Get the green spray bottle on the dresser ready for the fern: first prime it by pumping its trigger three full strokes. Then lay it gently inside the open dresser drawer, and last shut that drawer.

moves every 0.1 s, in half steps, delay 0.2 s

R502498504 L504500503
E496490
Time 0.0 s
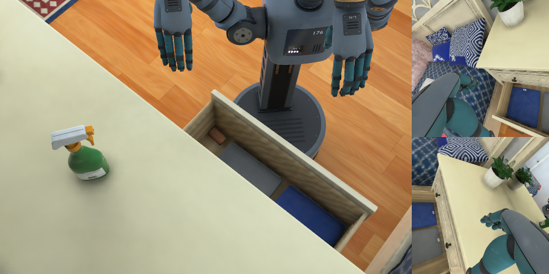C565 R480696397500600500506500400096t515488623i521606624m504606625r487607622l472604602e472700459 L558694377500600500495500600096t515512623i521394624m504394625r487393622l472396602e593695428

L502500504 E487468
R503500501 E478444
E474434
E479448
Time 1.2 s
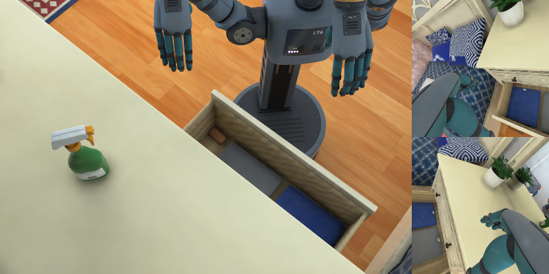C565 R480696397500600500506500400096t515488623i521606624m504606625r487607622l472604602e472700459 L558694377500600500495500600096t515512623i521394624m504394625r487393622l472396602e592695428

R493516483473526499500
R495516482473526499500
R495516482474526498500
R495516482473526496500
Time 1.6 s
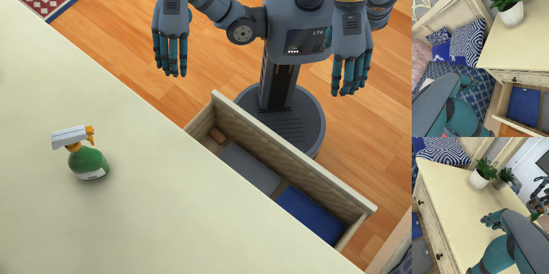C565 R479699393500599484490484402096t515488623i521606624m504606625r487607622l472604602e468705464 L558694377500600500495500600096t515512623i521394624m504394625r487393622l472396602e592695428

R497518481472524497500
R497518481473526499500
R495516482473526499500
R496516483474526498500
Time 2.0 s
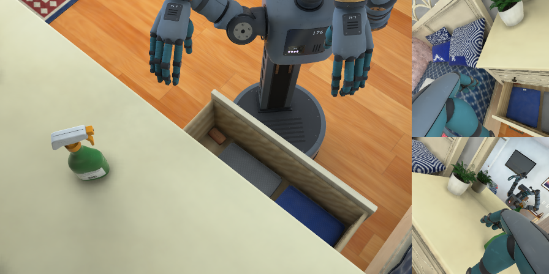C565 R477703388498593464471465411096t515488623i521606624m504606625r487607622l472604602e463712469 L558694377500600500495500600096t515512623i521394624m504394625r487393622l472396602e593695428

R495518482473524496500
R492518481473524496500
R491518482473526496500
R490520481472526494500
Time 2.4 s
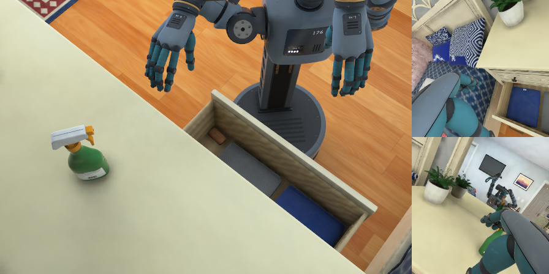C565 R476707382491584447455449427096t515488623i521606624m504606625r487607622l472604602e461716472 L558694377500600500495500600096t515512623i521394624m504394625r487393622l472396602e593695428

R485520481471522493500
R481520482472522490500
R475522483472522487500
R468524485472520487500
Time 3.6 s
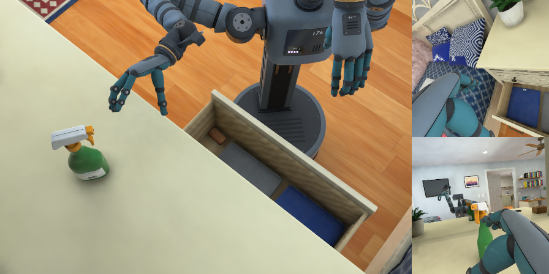C565 R451721370490544411416448484096t515488623i521606624m504606625r487607622l472604602e453736473 L558694377500600500495500600096t515512623i521394624m504394625r487393622l472396602e592695428

R422522506480488473500
R423520507480486473500
R425520506480486473500
R426520503480488473500
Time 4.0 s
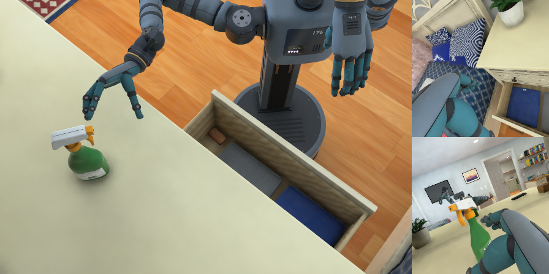C565 R434725370506530405408464483096t515488623i521606624m504606625r487607622l472604602e455742482 L558694377500600500495500600096t515512623i521394624m504394625r487393622l472396602e593695428

R426522503478488474500
R431520505479488475500
R458510506487492484500
hold
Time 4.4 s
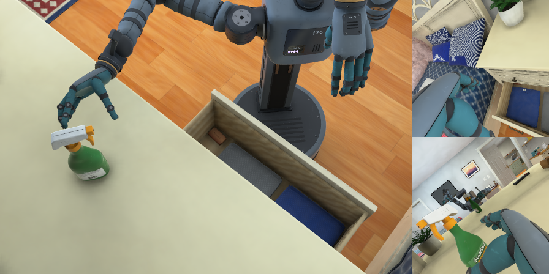C565 R420729370519514403405479478096t515488623i521606624m504606625r487607622l472604602e455744483 L558694377500600500495500600096t515512623i521394624m504394625r487393622l472396602e593695428

hold
hold
hold
R503498501
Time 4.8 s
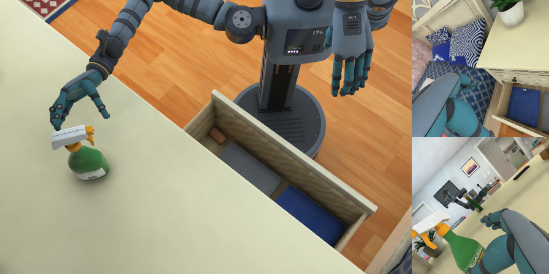C565 R415730370523508403404485476096t515488623i521606624m504606625r487607622l472604602e455740482 L558694377500600500495500600096t515512623i521394624m504394625r487393622l472396602e593695428

R502510484
R503534457
R507544438
R511534433
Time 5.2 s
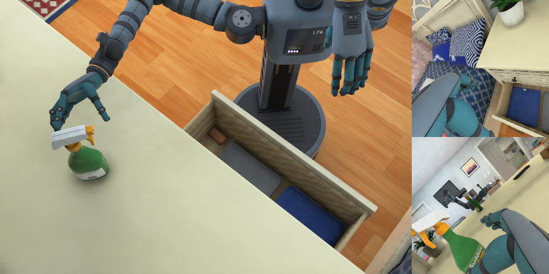C565 R415732368523508403404484476096t515488623i521606624m504606625r487607622l472604602e454742481 L558693377500600500495500600096t515512623i521394624m504394625r487393622l472396602e593695428

R514520441
R515508450
R512504453
R514504455
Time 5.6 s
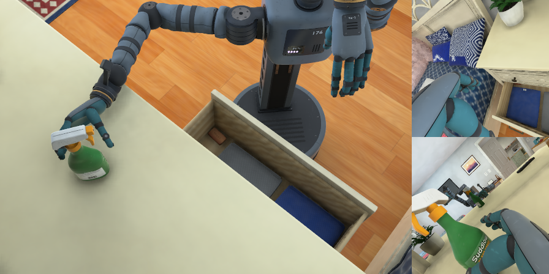C565 R417739354523508403404484476096t515488623i521606624m504606625r487607622l472604602e449754469 L558694376500600500495500600096t515512623i521394624m504394625r487393622l472396602e593695428

R511502466t500504501i500495501m500495500r500495500l500497502
R506498484
R502498496i500501500m500495500r500495500l500497502
R504498499t500507500m500495500r500495500l500496502
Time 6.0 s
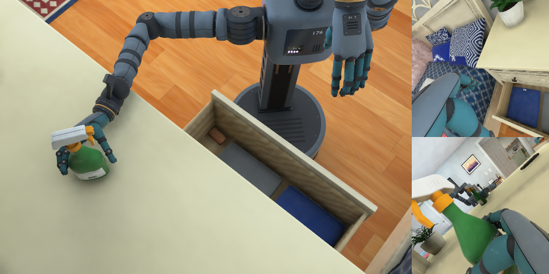C565 R419740345523508403404484476096t515490624i521603625m504604625r488604622l472603603e448755460 L558694376500600500495500600096t515512623i521394624m504394625r487393622l472396602e593695428

R504498499t500506500m500495500r500495500
Rt500506500m500495500r500495500l500497502
R502498499t500505500m500495500r500495500
Rt500506500m500495500r500495500l500498501
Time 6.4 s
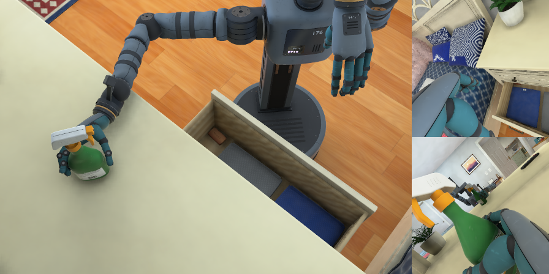C565 R419740344523508403404484476090t515497624i521607624m504598625r488598622l472598605e448755459 L558693377500600500495500600096t515512623i521394624m504394625r487393622l472396602e593695428

Rt500506500m500495500r500495500l501495502
Rt500506500m500495500r500495500l500495502
Rt500506500m500495500r500495500
Rt500506500m500495500r500495500l499500500
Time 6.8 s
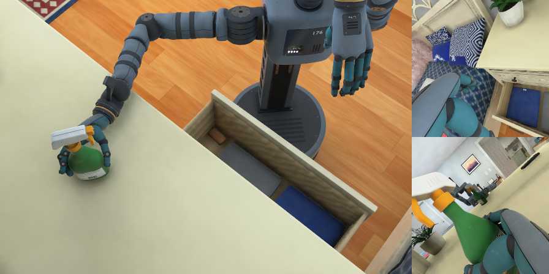C565 R419740344523508403404484476080t515504624i521607624m504592625r488592622l472594607e448755459 L558693377500600500495500600096t515512623i521394624m504394625r487393622l472396602e593695428

Rt499500500m500495500r500495500l500501500
R506496506t500507500i500492502m500499500r500501500l500499500
Rt501522499i499485504m500496500r500502500
Rt502536494i499478504m500492499l500499500
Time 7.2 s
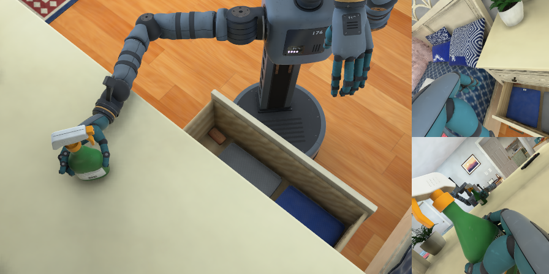C565 R419740344523508403404484476076t515506624i521606624m504588625r488588622l472592608e448755459 L558694377500600500495500600096t515512623i521394624m504394625r487393622l472396602e593695428

R502496503t503538492i499481503m500489498r500497500
Rt503538492i499479502m500488498r500495500l500498501
Ri499482502
Rr500495500 Lt514491502i501494498m500497500
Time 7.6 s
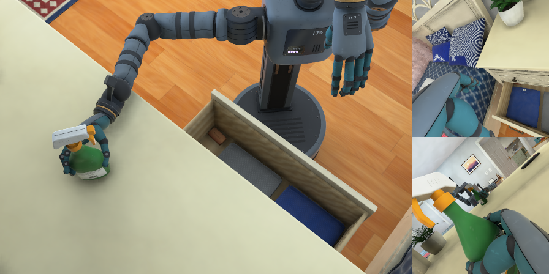C565 R419740344523508403404484476068t515510624i521599626m504587625r487589622l472592608e448755459 L558693377500600500495500600096t515512623i521394624m504394625r487393622l472396602e593695428

Ri500487502l501496501 Lt545465498i502482491m500486497r499494498l499499499
Lt560434481i504473484m500477494r498484493l497496498
Lt543413461i505469477m500465485r496469482l493489492
Lt503416453i503480483m500470483r496475485l489481483
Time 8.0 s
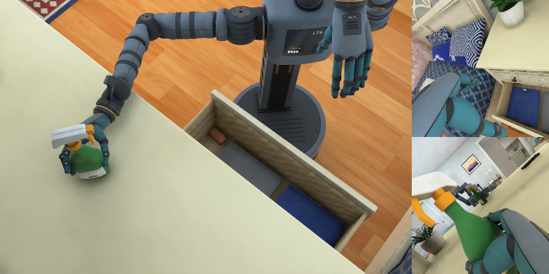C565 R419740344523508403404484476067t516510624i521597626m504587625r487588622l472591609e448755459 L558693377500600500495500600094t544494625i522385620m504386624r487390621l472396602e593695428

Rt501537492i499485502l500499501 Lt480444467i502489489r497479484l492487487
Lt480474485i500497496m501491492r499491492
Lt490495499i497506506m500502502l498498497
Rl501496501 Lt496511508i491533522m499535519r501519513l499504503
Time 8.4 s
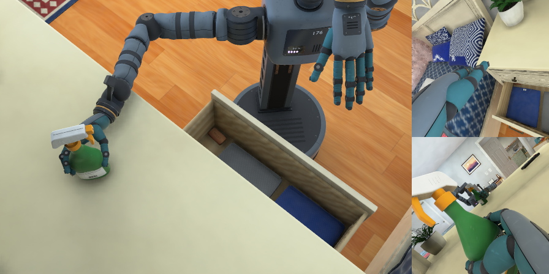C565 R419740344523508403404484476067t516510624i521597626m503587625r487588622l472591608e448755459 L558693377500600500495500600030t564402577i526361602m504352607r483359602l462381590e593695428

Lt490526513i491566525m500586509r503566519l504536514
Lt480539509i495576515m502596474r506597488l512570498
Rt501537492l501498501 Lt468546497i499560502m503567452r506580454l515572468
Lt475532493i501531496m502525462r504539449l509543455
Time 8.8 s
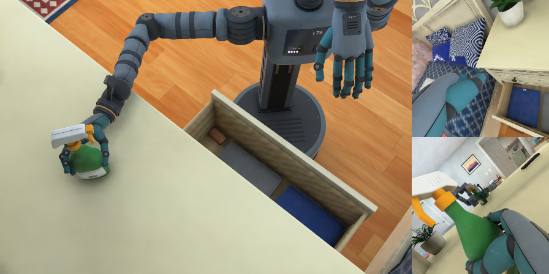C565 R419740344523508403404484476067t516510624i521597626m503587625r487588622l472590609e448755459 L558693377500600500495500600000t552415587i517406627m504411625r484399620l464402604e593695428

Lt484520496l505512469
Rl501495502 Lt494506498i501505499m500502493l503500489
R502496503i500485502l502496501 L502502503499500503500t498502498i500503499r500500498l501500497
R500474512 L497504495497496514500t499501499i500502499r500500499
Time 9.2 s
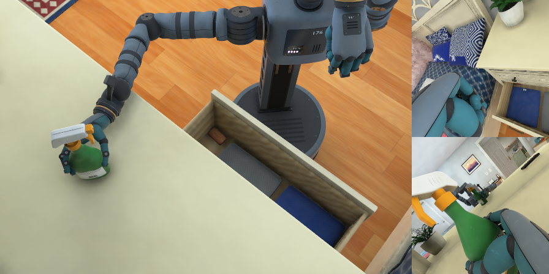C565 R419740344523508403404484476067t516510624i521597626m503587625r487588622l472592608e448755459 L558693377500600500495500600000t524454583i517449625m506456579r490460568l477462562e593695428

R502450521 L488508486493490526500t498501498i500501500m500500499e544498490
R523438521498498501500 L487510484491486534500e554496491
R547444512498496501500 L488510486491486537500
R573468498500492500500 L486512485493486536500
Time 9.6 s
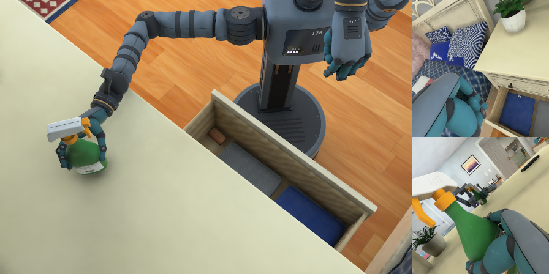C565 R419734347523508403404485476067t515510624i521597626m503587625r487588622l472591609e448754460 L555695374487599496490502599000t522455581i517452625m506457574r490460566l478462560e599694427

R590494484500490500500 L483512485493486536500
R598506478501490502500 L483510485493486536500
R599508480501490502500 L484510487491488537500
R599506483500490500500 L484510487490488535500
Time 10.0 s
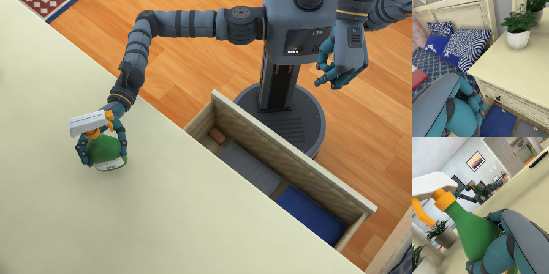C565 R435729345528508404406485471067t515510624i521597626m503587625r487588622l472591609e448754460 L550697370462592488478504597000t521456580i517452625m506457574r490460566l478462560e611695424

R598506486500490500500 L484510487491486534500
R599502487498488501500t500537492i499487502m501489499r501496500l501497501 L483512485493486536500
R599500490500488500500 L482512488493486536500
R600496492500488500500 L484512487493486536500
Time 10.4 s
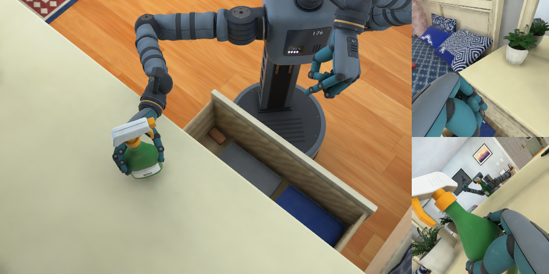C565 R457731341535508407408484464067t515510624i521597626m503587625r487588622l472591609e448753456 L545699365441577477467503595000t521456580i517452625m506457574r490460566l478462560e619698421

R599494495501488502500 L483512485491486534500
R598494496501490502500 L481514486491488534500
R599492497500490500500 L481514486493488536500
R599490497500488500500 L481514486493486536500
